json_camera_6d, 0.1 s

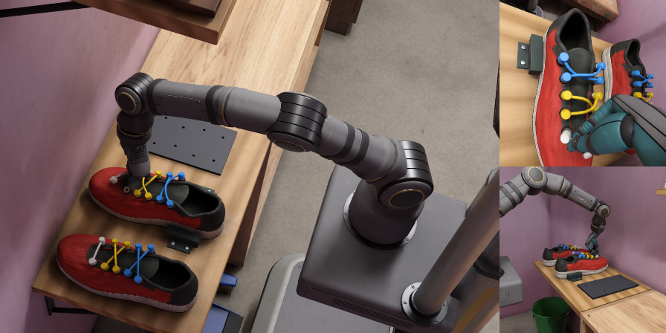R -238 6 1671, -39 20 90, 26 96 -10, 0, tips 13 33 106, 14 44 106, 5 37 59. Base. Camera 1515, 11 -54 -84
{"arm": {"position": [-0.238, 0.006, 1.671], "rotation": [0.885, -0.189, 0.425, 0.255, 0.961, -0.104], "gripper": 0.000, "thumb": [0.013, 0.033, 0.106], "index": [0.014, 0.044, 0.106], "middle": [0.005, 0.037, 0.059]}, "base": [0.000, 0.000, 0.000]}

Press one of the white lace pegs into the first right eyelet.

{"arm": {"position": [-0.237, 0.010, 1.669], "rotation": [0.871, -0.217, 0.441, 0.286, 0.954, -0.095], "gripper": 0.000, "thumb": [0.013, 0.042, 0.103], "index": [0.015, 0.039, 0.104], "middle": [0.005, 0.037, 0.059]}, "base": [0.000, 0.000, 0.000]}
